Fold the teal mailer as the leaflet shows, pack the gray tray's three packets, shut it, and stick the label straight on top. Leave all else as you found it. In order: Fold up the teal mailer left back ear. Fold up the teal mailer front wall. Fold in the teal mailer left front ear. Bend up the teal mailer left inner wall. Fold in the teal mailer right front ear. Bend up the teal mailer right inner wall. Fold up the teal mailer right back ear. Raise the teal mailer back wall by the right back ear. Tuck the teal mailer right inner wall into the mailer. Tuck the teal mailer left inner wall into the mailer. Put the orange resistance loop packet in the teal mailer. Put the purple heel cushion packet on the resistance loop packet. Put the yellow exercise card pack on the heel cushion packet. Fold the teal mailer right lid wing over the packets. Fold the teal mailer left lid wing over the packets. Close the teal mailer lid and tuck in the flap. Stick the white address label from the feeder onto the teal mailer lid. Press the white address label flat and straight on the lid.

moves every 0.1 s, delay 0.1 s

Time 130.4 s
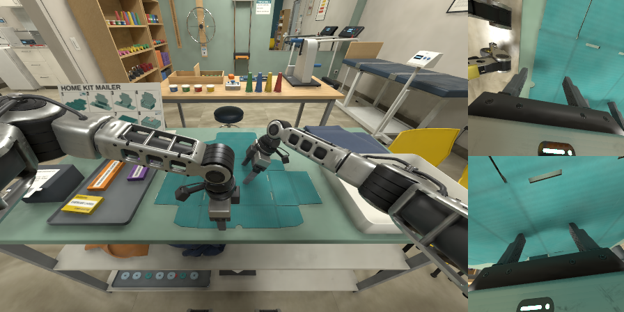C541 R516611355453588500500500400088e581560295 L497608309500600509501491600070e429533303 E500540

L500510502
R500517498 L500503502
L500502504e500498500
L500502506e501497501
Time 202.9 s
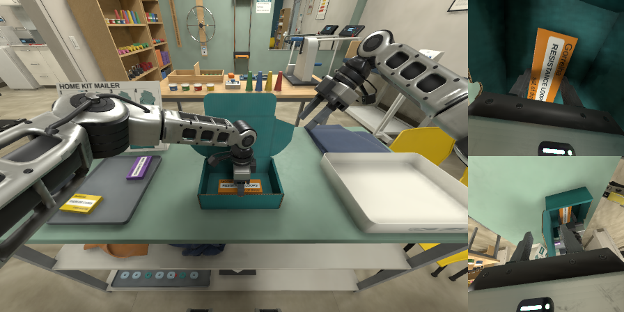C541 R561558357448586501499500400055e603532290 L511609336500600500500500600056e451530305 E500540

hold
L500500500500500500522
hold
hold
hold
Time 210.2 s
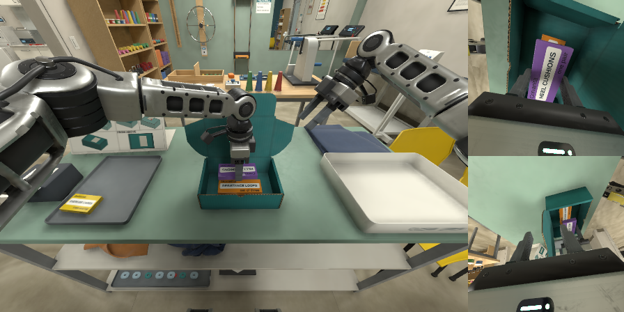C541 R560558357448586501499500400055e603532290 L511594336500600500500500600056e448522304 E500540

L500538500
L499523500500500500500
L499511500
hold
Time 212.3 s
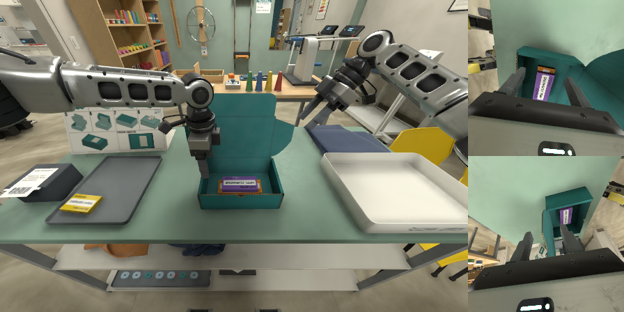C541 R560558357448586501499500400055e603532290 L480581334500600500504500600079e417514295 E500540

L447504494500502500500e459504476
L448505494e463505475
L448506494499501501500e466507474
L448508493500501501500e469508473
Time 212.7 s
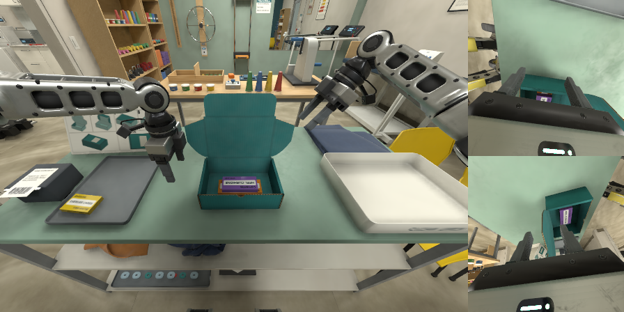C541 R561558357448586501499500400055e603533290 L457583331500600500506500600079e400516284 E500540

L449510493500502500500e471508471
L449510493
L450511492499501500500
L449512492500501501500
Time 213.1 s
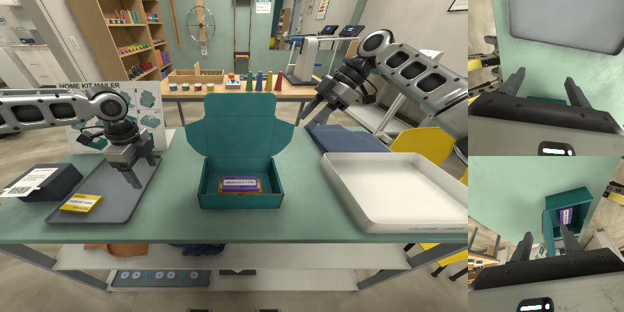C541 R561557357448586501499500400055e603532290 L434586328501600500508500600079e388520272 E500540

L449512492500501501500
L449511492500502500500
L449511492e488508476
L449512492500501501500e490506477
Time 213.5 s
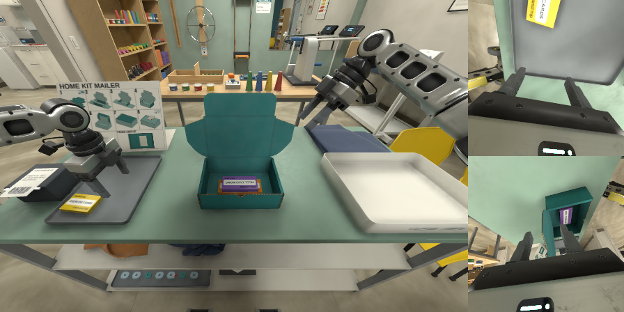C541 R561557357448586501499500400055e603532290 L412592325501600500510500599079e380525259 E500540

L449511493500501501500e492507480
L449511493500501500500e494506483
L453511493500501500500
L471507495
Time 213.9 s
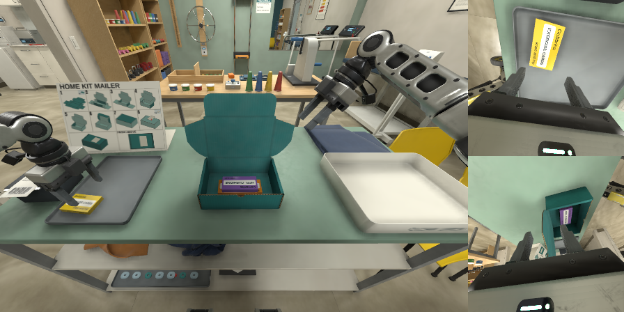C541 R561558357448586501499500400055e603532290 L390597322501600500512500599079e377528251 E500540

hold
hold
hold
hold
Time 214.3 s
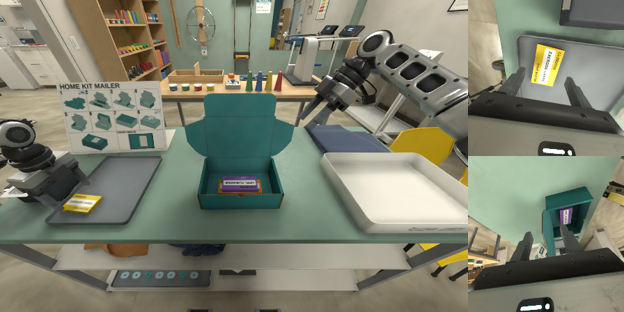C541 R560558357448586501499500400055e603532290 L385598321500600500512500599079e377528251 E500540

hold
L500513500
L499526500
L499528500
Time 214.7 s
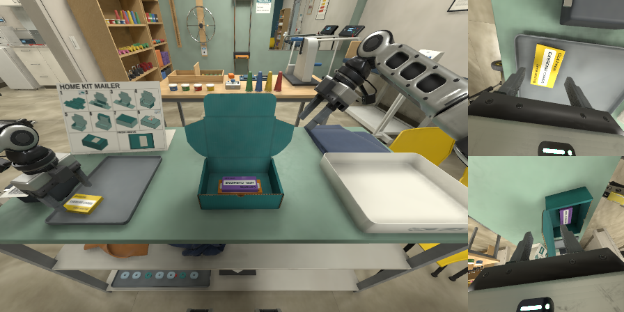C541 R560558357448586501499500400055e603532290 L385604321500600500512500599079e378529252 E500540

L500520500
L500511500
hold
L500500500
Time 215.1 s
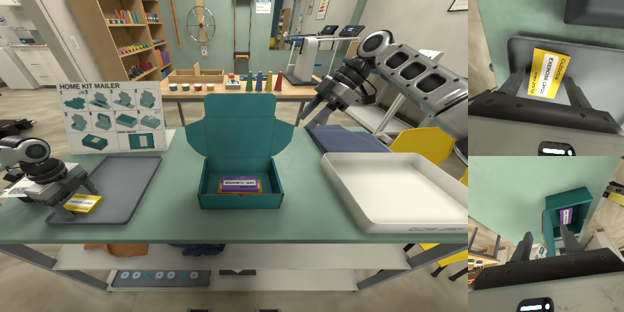C541 R561558357448586501499500400055e603532290 L385610321500600500512500599079e378530253 E500540

L500499500500500500465
hold
L500500500
hold
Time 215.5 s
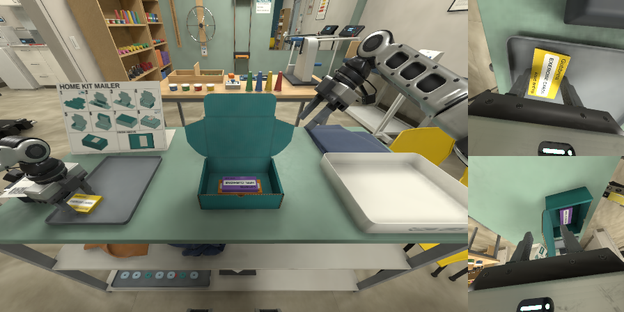C541 R560558357448586501499500400055e603532290 L385609321500600500512500599057e378530253 E500540

L500497500
L502480500
L505462501
L513457503
L519462505
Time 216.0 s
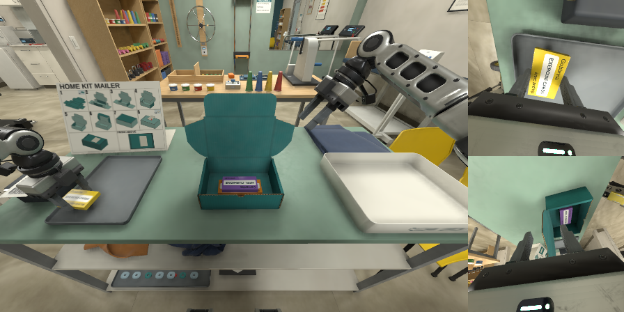C541 R560558357448586501499500400055e603532290 L386599321500600500512500599057e377528251 E500540

L514478504
L505493502
L500500500
hold
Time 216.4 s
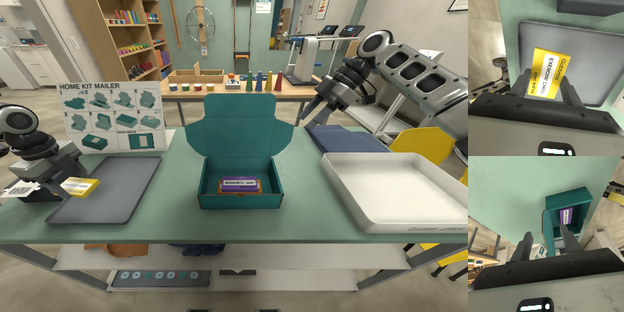C541 R561558357448586501499500400055e603532290 L391591323500600500512500599057e378527252 E500540

hold
hold
L523498503e503494508
L546496506500499500500e506491516
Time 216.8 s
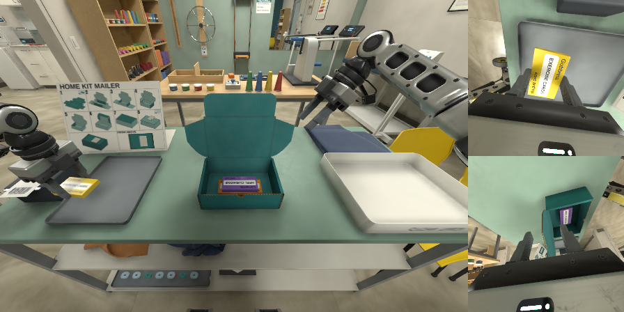C541 R561558357449586501499500400055e604532290 L395591323501600500512500599057e378526253 E500540

L555494508500498501500e509491523
L553494507500498500500e511491525
L553495506
L554495507500499499500
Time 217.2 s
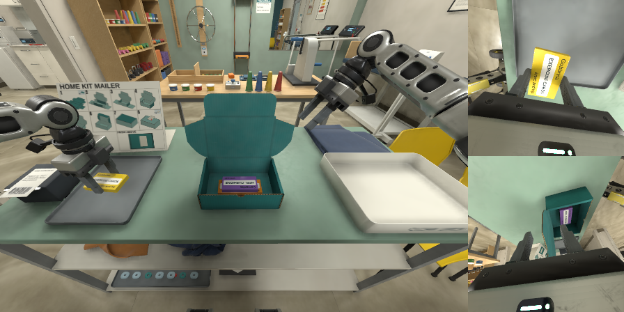C541 R561558357448586501499500400055e603532290 L418588326499600500510500600057e383522264 E500540

L554495507500498499500
L553495507
L553495506500499500500e525489531
L554495507500498500500e529489532
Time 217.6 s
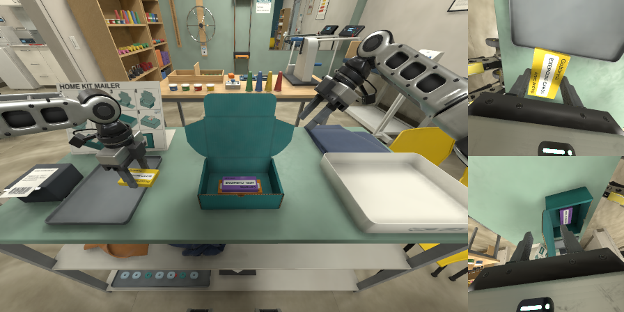C541 R561558357449586501499500400055e603532290 L442586328500600500507500600057e393519277 E500540

L554495507e532491531
L554497507500499499500e533495529
L553498507e537495528
L553499506500498500500
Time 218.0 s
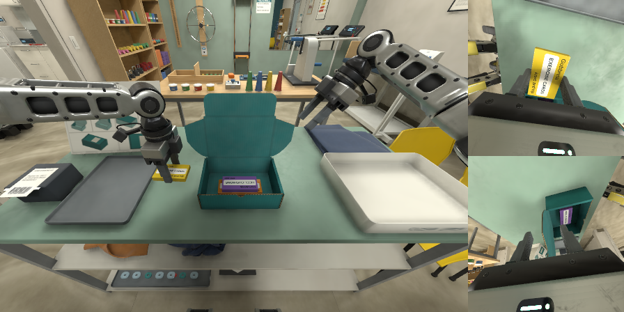C541 R561558357449586501499500400055e603532290 L466584331500600500505500600057e408516290 E500540

L553500506
L553501507500499500500
L554500507501499499500e545500518
L554500506501498499500e547500515
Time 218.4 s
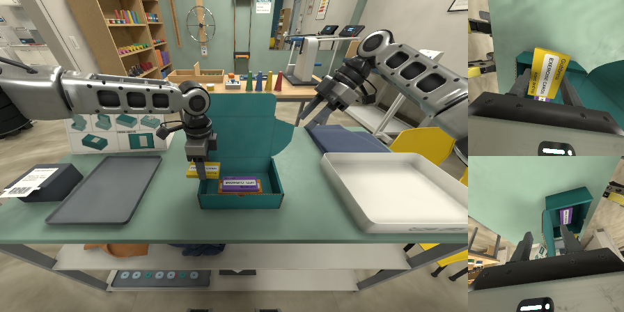C541 R560558357449586501499500400055e603532290 L489585334500600500503500600057e427516300 E500540

L553502506e548503512
L549508506500499500500e547509509
L534525504500499500500e534516506
L518540502
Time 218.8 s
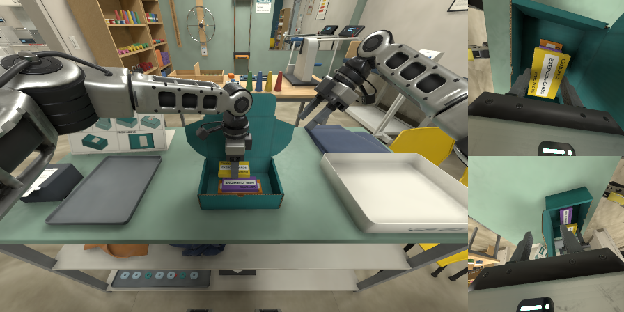C541 R560558357448586501499500400055e603532290 L509590336499600500501500600057e447520304 E500540

L506537501
L500525501
L499511501
L500504500
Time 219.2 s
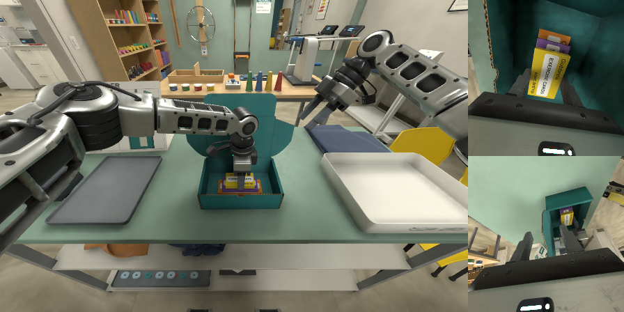C541 R560558357448586501499500400055e603532290 L511602336500600500500500600057e449527305 E500540

L500500500
hold
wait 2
L500500500500500500521
hold
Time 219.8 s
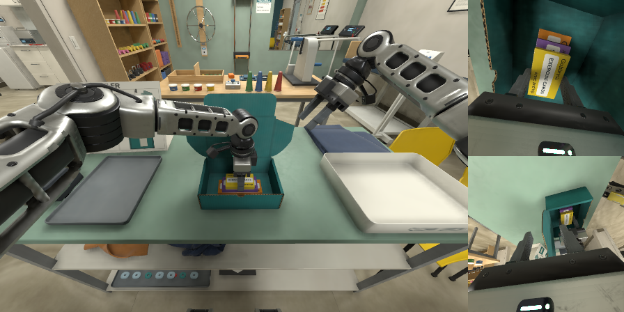C541 R561558357448586501499500400055e603533290 L511602336500600500501500600068e449527305 E500540

hold
hold
L500488500
L500466500
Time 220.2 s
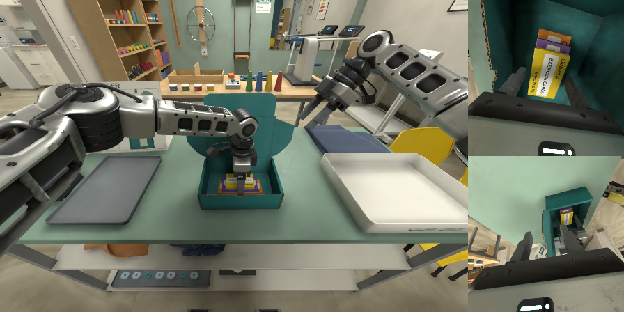C541 R561558357448586501499500400055e603532290 L511600336500600500501500600078e449526305 E500540

L496452500500500499500e490473496
L488451500500500497500e482472495
L477459500500500494500e466480493
L464470500500500491500e449489489
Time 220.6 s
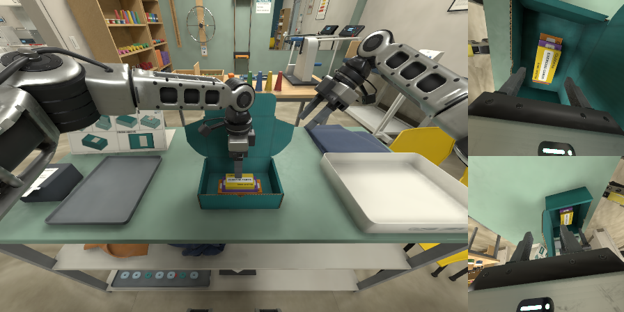C541 R560558357448586501499500400055e603532290 L506580336505600501500499600078e440515303 E500540

L456480499500500488500e441497485
L453483499499500487500e440502480
L453484500499500488500
L453484500500500488500
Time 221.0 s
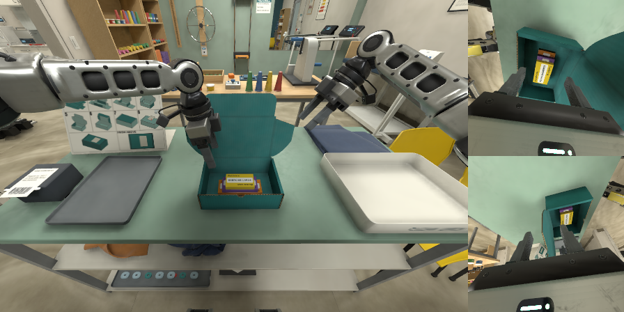C541 R561558357448586501499500400055e603533290 L486571336523597500500500600078e414515294 E500540

L453484500500500488500
L453483502500500487500
L459483512499500488477e475507479
L469483528499500489500e495503496
